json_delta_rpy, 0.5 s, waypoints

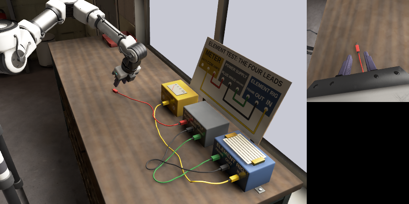R 660 40 71, -11 56 -82, 98 19 0, 36. Base. Camera 221 -979 671, 43 72 -54, 85 -52 0

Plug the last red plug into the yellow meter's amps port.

{"arm": {"position": {"x": -6.1, "y": 38.3, "z": -52.0}, "rotation": {"roll": -0.1, "pitch": 0.0, "yaw": 1.9}}}
